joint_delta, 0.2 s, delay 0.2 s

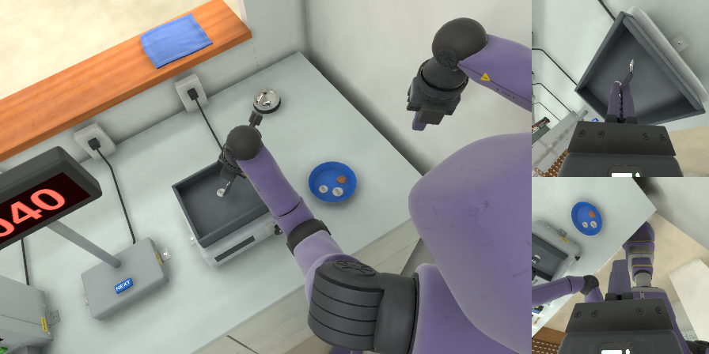R joints 117 -7 -91 56 -70 94 62, 381 97 295, 5 8 -100, 5 -100 -8, 0. L joints 37 18 42 104 -21 -114 -72, 304 458 151, 16 40 -90, -18 -89 -42, 2. Torso joints 405. Camera -67 166 827, 46 27 -85, 27 -95 -15

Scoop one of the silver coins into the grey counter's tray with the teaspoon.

R500500500500500501500500 L505502496499497494501498
